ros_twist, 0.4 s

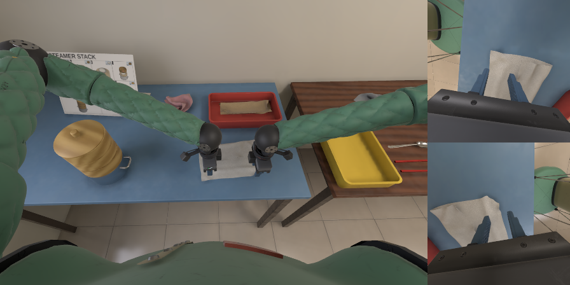R 481 -171 66, 0 1 -100, -100 -5 0, 38. L 486 18 69, 1 0 -100, 99 10 1, 42. Base. Head 0 55. Camera 136 -2 754, 57 0 -82, 0 -100 0

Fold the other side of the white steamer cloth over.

right_twist: {linear: {x: 0.003, y: 0.003, z: -0.009}, angular: {x: 0.00, y: 0.00, z: 0.00}}
right_gripper: {position: 0.038}
left_twist: {linear: {x: 0.000, y: 0.001, z: -0.010}, angular: {x: 0.00, y: 0.00, z: 0.00}}
left_gripper: {position: 0.038}
cmd_vel: {linear: {x: 0.000, y: 0.000}, angular: {z: 0.000}}
head: {pan: 0.00, tilt: 0.00}
